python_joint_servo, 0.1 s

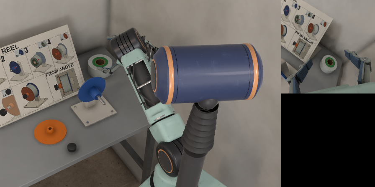R joints 16 61 -37 93 127 61 9, 673 -350 930, 88 1 -48, 33 -75 58, 124. Torso joints 380. Base. Camera -378 739 2218, 43 -56 -71, -75 -66 7
arm.servo_j([0.277, 1.068, -0.639, 1.623, 2.224, 1.060, 0.149])
arm.gripper.move(0.124)
torso.move(0.380)
base.move(0.000, 0.000, 0.000)

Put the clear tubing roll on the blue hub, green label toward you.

arm.servo_j([0.299, 1.094, -0.593, 1.561, 2.241, 0.973, 0.302])
arm.gripper.move(0.136)
